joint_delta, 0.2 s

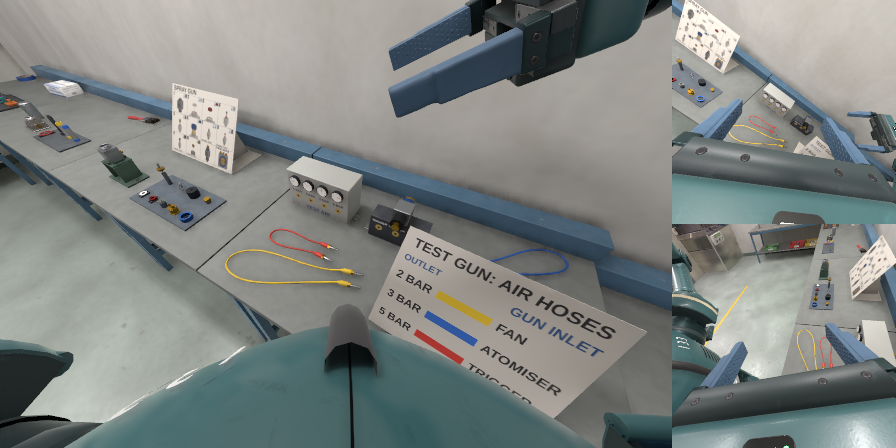R joints 93 53 -52 121 -57 60 -8, 344 -47 520, 11 89 -45, 99 -11 3, 110. L joints 47 109 31 127 -58 80 53, 259 272 619, 87 -23 -45, -12 -96 25, 110. Torso joints 505. Base. Head 3 47. Camera 108 3 573, 68 3 -73, 5 -100 0

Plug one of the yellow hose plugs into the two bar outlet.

R500499500500500500500500 L485412461537464474471500 B500500500 E500500
